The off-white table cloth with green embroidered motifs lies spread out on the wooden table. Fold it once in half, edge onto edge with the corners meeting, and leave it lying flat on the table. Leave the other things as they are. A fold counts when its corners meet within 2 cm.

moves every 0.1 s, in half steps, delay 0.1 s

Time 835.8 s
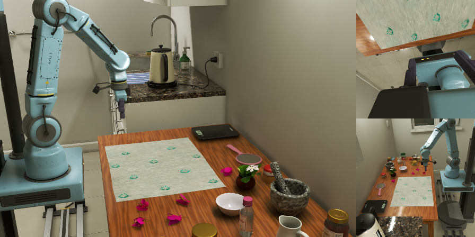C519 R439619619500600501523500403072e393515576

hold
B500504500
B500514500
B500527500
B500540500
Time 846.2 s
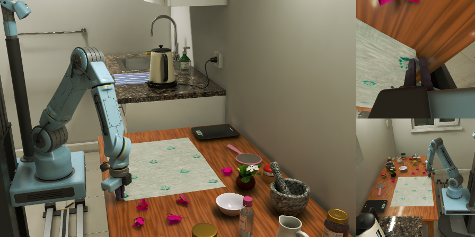C519 R444681553500600500449500414008e417560585

hold
hold
hold
hold
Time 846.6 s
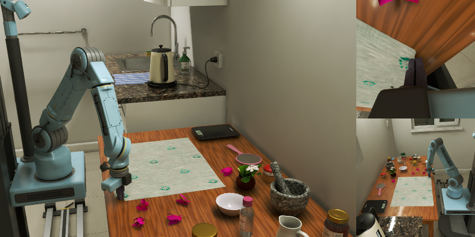C519 R444681553500600500449500414001e417560585

hold
R507488513
R517468529
R524446538
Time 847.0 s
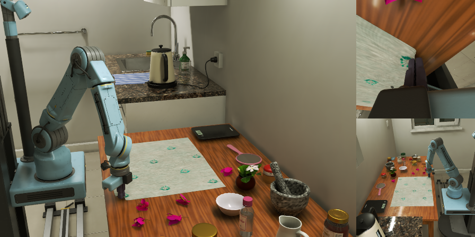C519 R446679555500600500449500414001e417559586

R526432542
R524416544
R522408544500496500500
R518410545498484500500
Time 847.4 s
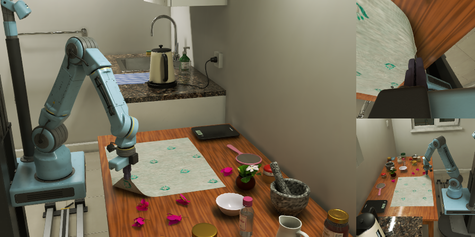C519 R451663564501600500449500414001e410552598

R516418549498470500500
R513424551498464500500
R511426555498462500500
R505432560498462500500
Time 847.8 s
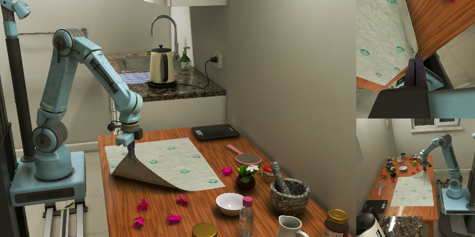C519 R454644575501600498469498405001e397546606

R500434564498462500500
R490438567498462500500
R484444570498462500500
R479452574498462500500
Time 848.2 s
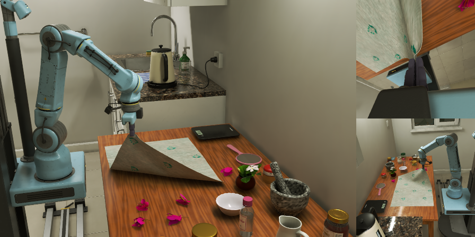C519 R453630589502600496497496400001e384542611

R473462581498462500500
R467476583498462500500
R465488583498462498500
R464500586498462498500
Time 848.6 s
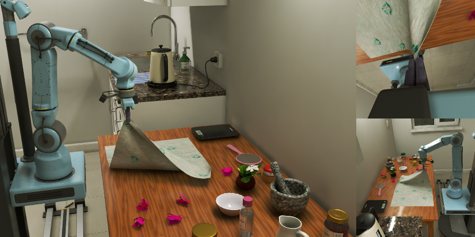C519 R447623606503600495526494404001e372540613

R463512584498462500500
R465524581498462500500
R467532577498464500500
R467540575498464500500
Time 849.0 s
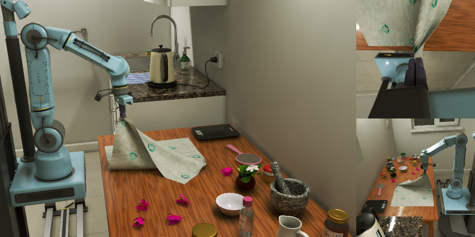C519 R439628627506600494555492417001e364540614

R466546573498462500500
R468552571498462498500
R470554567498464498500
R475550558498468500500
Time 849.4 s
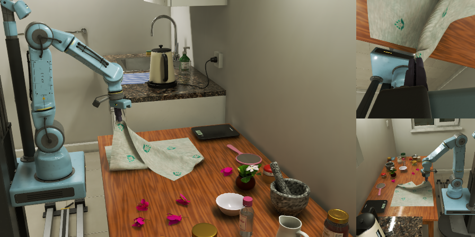C519 R432637641508599494574490433001e366540616

R478542548498472500500
R488524527500484500500
R495506509
hold
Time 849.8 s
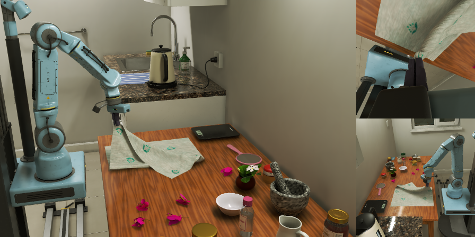C519 R429644649509599494583489446001e372540619

R500500500
hold
hold
hold
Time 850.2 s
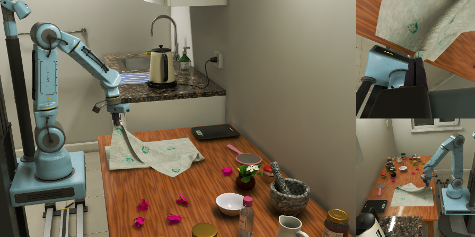C519 R429644649509599494583489446001e372540619

R491514515495498492500
R481530530491498485500
R473540537488500481500
R475542536488500481500
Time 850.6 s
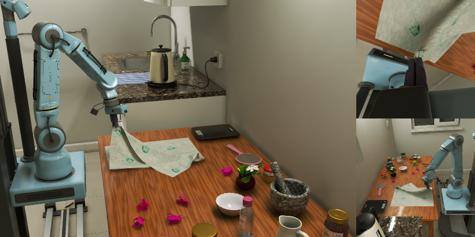C519 R426648653516598490583481447001e373540621

R473546539488498479500
R473546539488500479500
R475546536488500479500
R475552536486500477500
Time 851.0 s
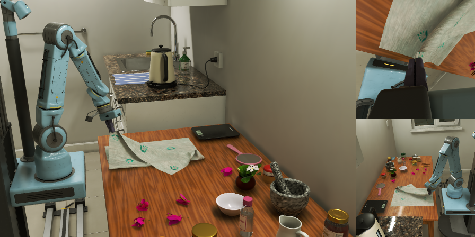C519 R419660662532593480578462451001e383544634

R473560539486500475500e534540613
R477560536486500477500e517546619
R482554528488500479500e508548608
R488542519495500486500e505538578
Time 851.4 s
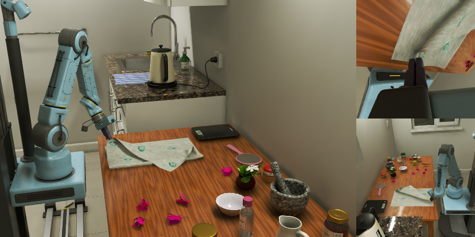C519 R415671669545584471572446456001e388550652

R489534513500500496540e506528550
R495520507507500509500
R498508502512500523500
R500500498517500531500
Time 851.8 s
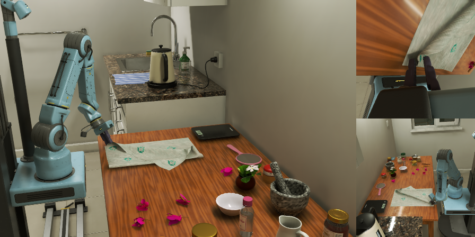C519 R413677672544585472572448455022e390556663

R500500500519500530500
R496502500519500530500
R492504503519500532500
R487504507519500530500
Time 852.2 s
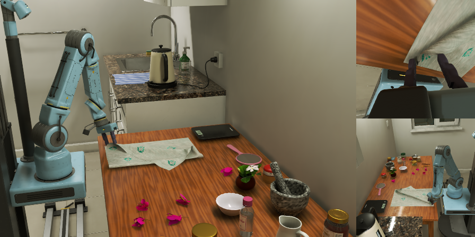C519 R412678672523596485581472449042e395552652

R481504514519500528500
R475504516516500525500
R472502519514500521489
R472502519507500513500
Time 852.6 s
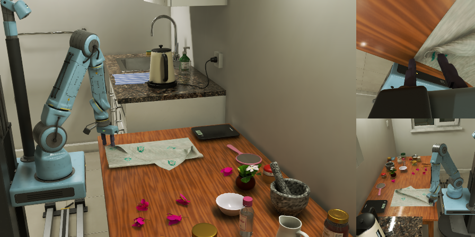C519 R408678675504600498585495447042e402552644

R479502512503500506482
R485504509
R490504505
R494508503
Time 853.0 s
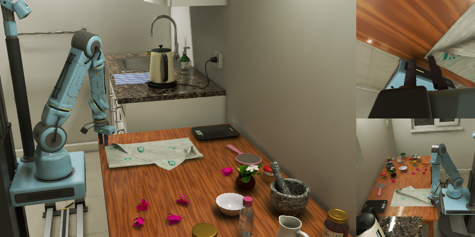C519 R404679677500600500585500447023e404553644

R498512500498500500500
R500510500
hold
R500504500
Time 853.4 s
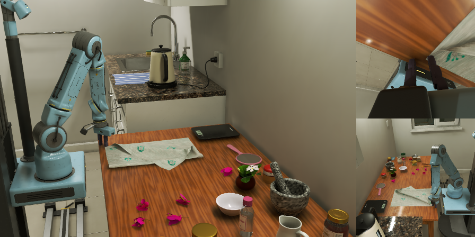C519 R403680678500600499585500447023e404554647

hold
hold
R500488502
R500470500
R502450498500508500500
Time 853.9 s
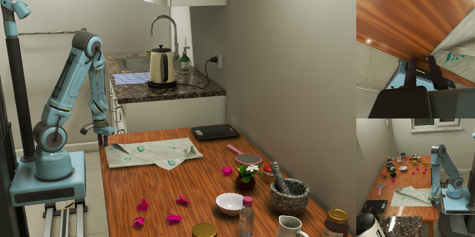C519 R403679678500600499585499447023e403552644

R509436493500518500500
R534440475500522502500
R560452454500526502511
R579468441500528500500
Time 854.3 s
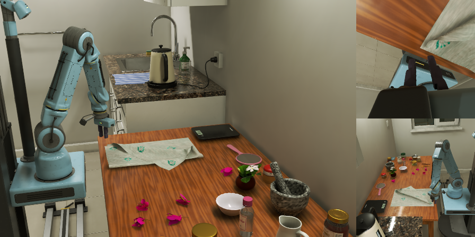C519 R406667675500600499579499438023e398547633

R585484438500528500500
R589492436500528500500e518502456
R589494436500528500500
R585496436500528500500
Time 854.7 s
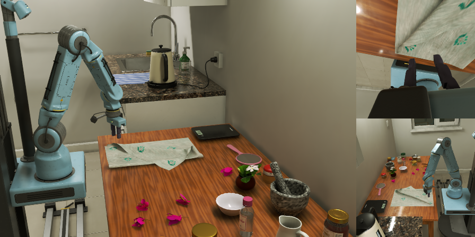C519 R425662662500600500564500423034e398546621

R589498436500530500500
R586498434500530498500
R588500434500528498500
R588500434500528498500
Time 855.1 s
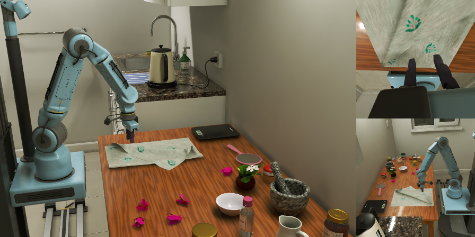C519 R444662648500600500545500411034e404548614

R589502436500528500500
R589502436500530500500
R591504436498530500500
R589506436498526498500
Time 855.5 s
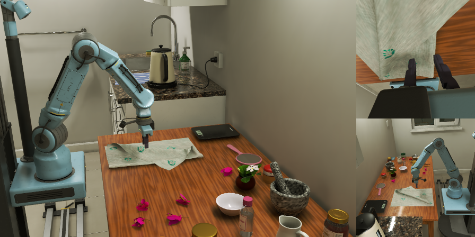C519 R463662633500600500525501403034e412552608

R587510438500522498500
R579516441500514500500
R566526450e549538467
R541538470
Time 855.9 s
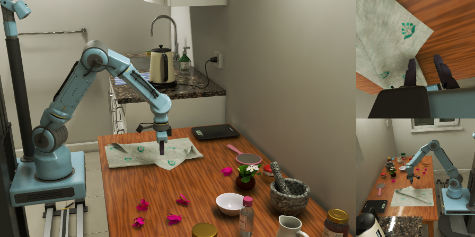C519 R481664619500600500509500400034e423559602

R519544486500500498500
R506528499
hold
R500500500
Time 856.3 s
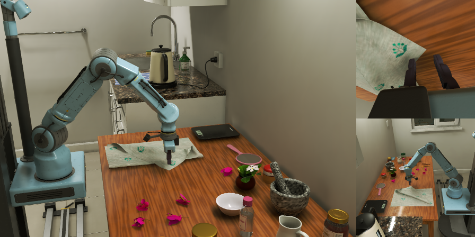C519 R487672615500600500509500400034e430565598

hold
hold
R500504500
R500508502
R498512502
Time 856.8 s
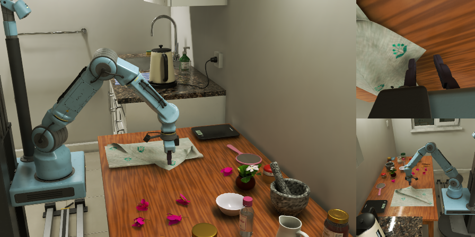C519 R487673615500600500509500400034e430565598

R498512500
R500512500
R500512500
R498512500
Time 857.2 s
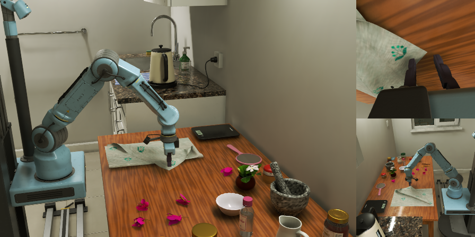C519 R487675615500600500509500400034e431566599

R498510500
R500510502
R500512502500498500500
R500512500
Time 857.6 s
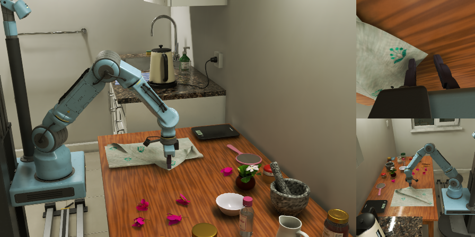C519 R487677615500600500509500400034e432567599

R500512500
R500512500
R500510500
R500510500
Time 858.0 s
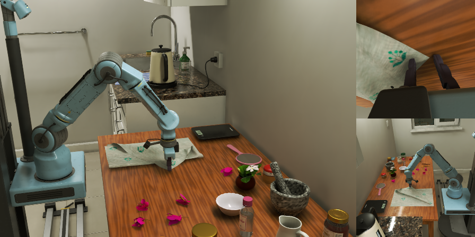C519 R487680615500600500510500400034e434569599

R500512500
R500500500
hold
hold
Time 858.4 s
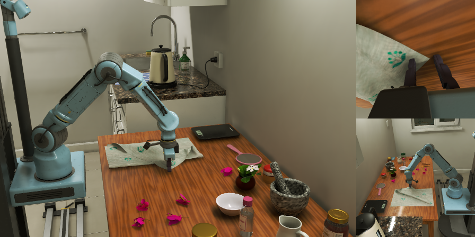C519 R487680615500600500510500400034e434569599

hold
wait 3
R500502500
R500504500500500500491
hold
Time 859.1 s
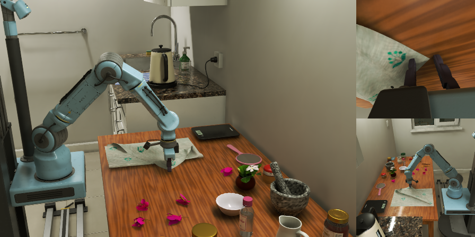C519 R487680615500600500510500400032e434569599

hold
hold
R500504500500500500492
hold
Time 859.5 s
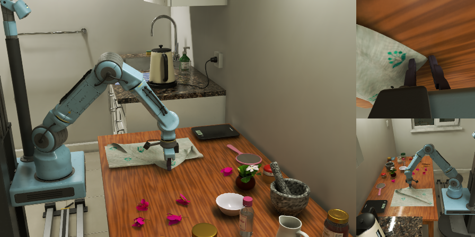C519 R487680615500600500510500400019e434569599

hold
hold
R500506500500500500492
hold
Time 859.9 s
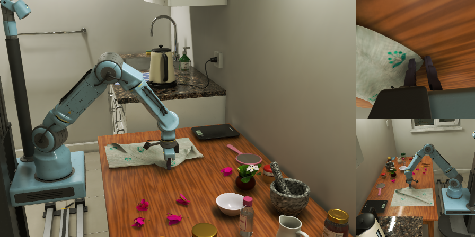C519 R487680615500600500510500400015e434569599

hold
R500504500
R500504500500500500491
hold
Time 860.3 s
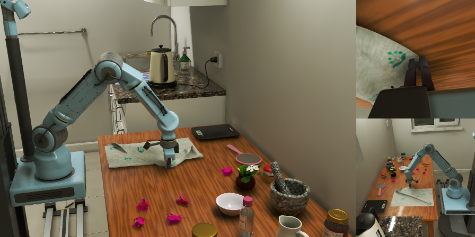C519 R487680615500600500510500400007e434569599

hold
hold
R500506500
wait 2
R495488509
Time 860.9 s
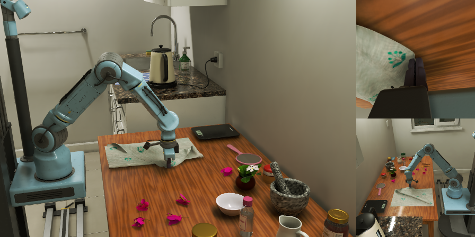C519 R487680615501600500510500400001e434569599

R486470519
R479458536498504500500
R474456551498508500500
R470460569498512500500
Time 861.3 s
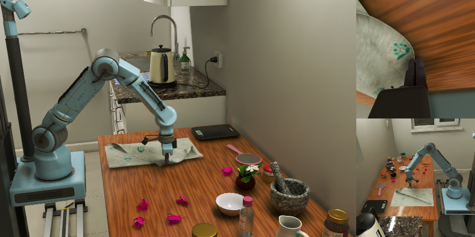C519 R484675620501600499509499400001e430565602

R469462581496514500500
R474468589496514502500
R482468590498514500500
R492470591498514500500
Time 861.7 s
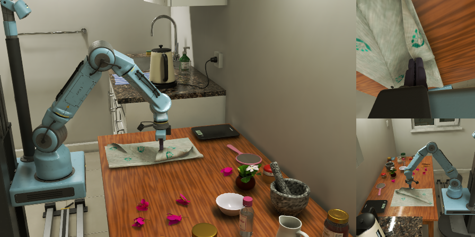C519 R478667637500600497499497400001e424559613

R500472592496512500500
R514478589496512500500
R524486584498512500500e522522542
R530494570498510500500
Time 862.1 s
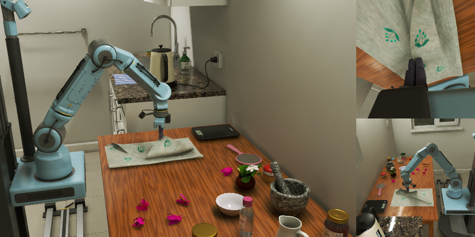C519 R478660657500600494489494401001e424560625

R531498553498508500500
R519500530
R507500509500502500500
hold
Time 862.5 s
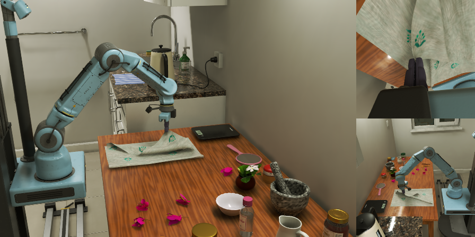C519 R484660668498600493483493402001e429564631

hold
hold
hold
hold
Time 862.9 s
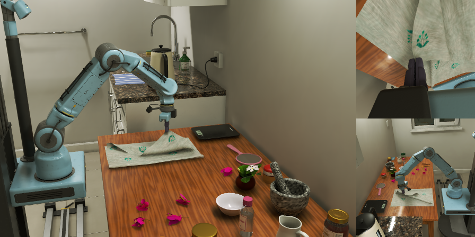C519 R484660668499600493483493402001e429565631

R514500519494506501500
R532500539488512503500
R547502554484518505500
R555500555482520506500
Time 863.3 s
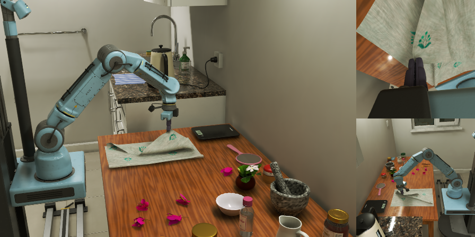C519 R487659672497599489479489403001e431568636

R555506555480520506500
R551514552482518506500
R545522548484516505500
R536532543484516505500
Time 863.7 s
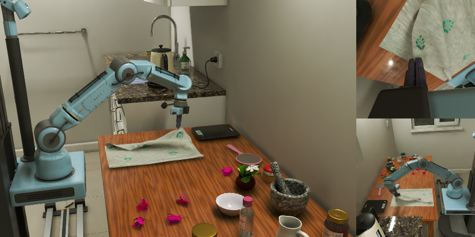C519 R499661683490597477466475409001e440585651

R527540538484516505500
R521548530486516503500
R514554525488514503500
R507548515492510503500
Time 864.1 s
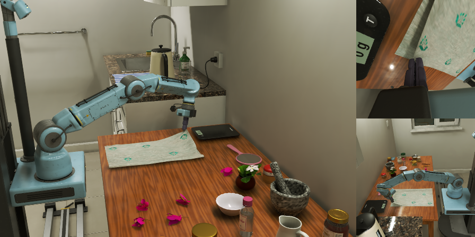C519 R506670692482593467456463419001e448613666

R503540510496504500540
R502522502504500496500
R500510500513500493500
R500500498521500490500
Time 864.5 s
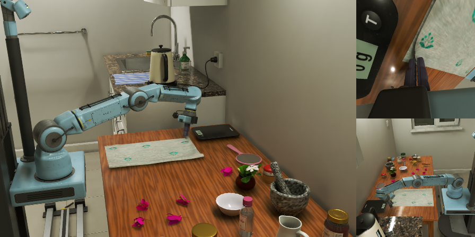C519 R506677694482593467453463420014e448614665

R500500500521500488500
R500502504521500488500
R503502508523500488500
R507502511521500488500
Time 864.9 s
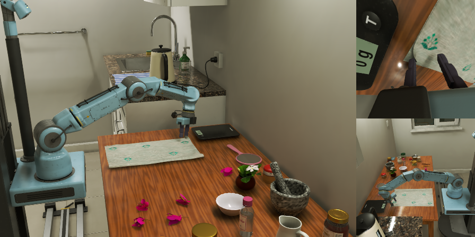C519 R506678694489598481451478416041e448604660

R512502519521500488500e501478472
R516502527519500488500e506494481
R519502528515500491490
R515502529
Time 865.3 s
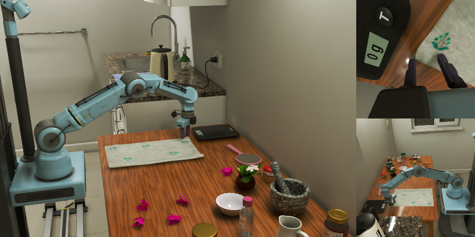C519 R509678698498600496449496414041e448599654

R512502523504500498482
R510504517
R507502509500500500500
R505508506
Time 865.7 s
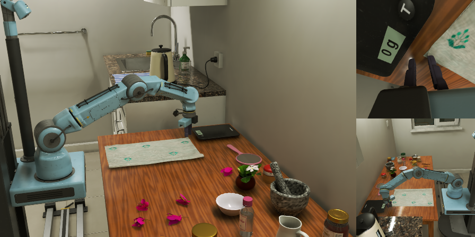C519 R511679703500600500449500414023e449603656

R500514502
R500514500
hold
hold
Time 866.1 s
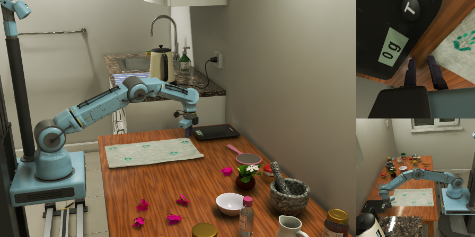C519 R512680704500600500449500414023e449605657

R500488500
R500470500500498500500
R500450500500494500500
R498436498500488500540
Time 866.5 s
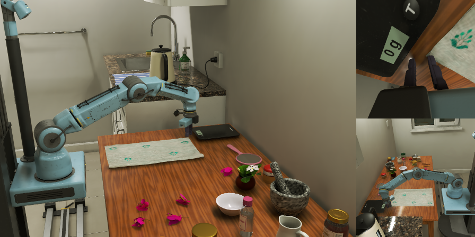C519 R512676704500600500450500413023e448603657

R491424485500484500540
R483418467500482500540
R471432444500480500535
R463448427500480502500
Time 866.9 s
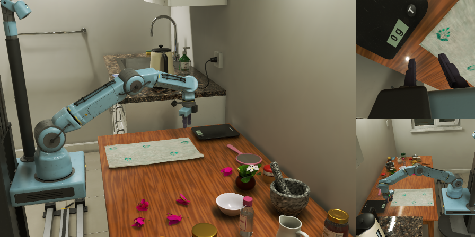C519 R510662701501600500459500409050e445594654

R456460418500480502500
R454470416500480500500e465424425
R454474416500480500500e463432427
R456474416500480502500
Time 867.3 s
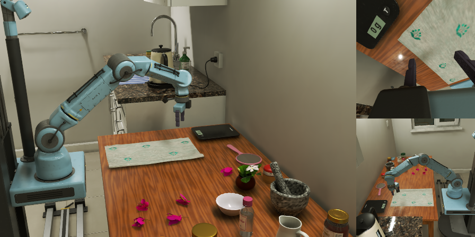C519 R501653684501600500474500403072e438575638

R454476418500482502500
R459478423498488500500
R464482433498494500500
R473486448
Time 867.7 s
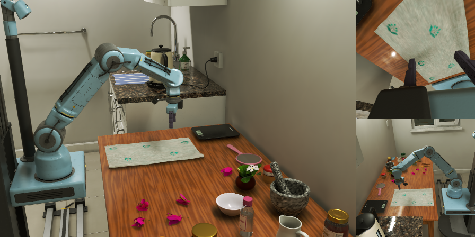C519 R491648666501600500486500401072e428563626

R485492471
hold
hold
hold
